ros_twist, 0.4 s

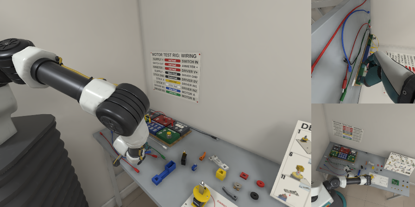R 191 -502 54, 28 -70 -65, 93 37 0, 15, tips 15 26 124, 15 68 125, 6 44 75, -10 40 66, -21 39 59. Base. Camera -459 -511 580, 91 -7 -41, -11 -99 -7

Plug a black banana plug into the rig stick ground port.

twist: {linear: {x: -0.009, y: 0.003, z: -0.034}, angular: {x: 0.00, y: 0.00, z: 0.00}}
gripper: {position: 0.010}
thumb: {thumb_x: 0.001, thumb_y: 0.011, thumb_z: 0.001}
index: {index_x: -0.002, index_y: -0.008, index_z: 0.000}
middle: {middle_x: 0.000, middle_y: 0.000, middle_z: 0.000}
ring: {ring_x: 0.000, ring_y: 0.000, ring_z: 0.000}
little: {little_x: 0.000, little_y: 0.000, little_z: 0.000}
cmd_vel: {linear: {x: 0.000, y: 0.000}, angular: {z: 0.000}}
